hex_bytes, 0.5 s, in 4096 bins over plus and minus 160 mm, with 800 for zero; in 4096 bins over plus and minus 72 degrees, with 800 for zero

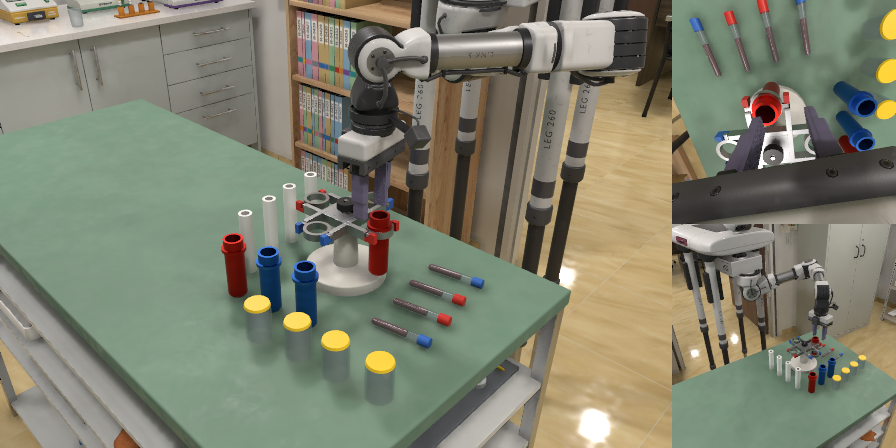R 51 440 826, 0 100 -1, -58 -1 -81, 46. Base. Camera 608, 0 50 87, 100 0 0

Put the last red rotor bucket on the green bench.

82D72785880080080094F800800800
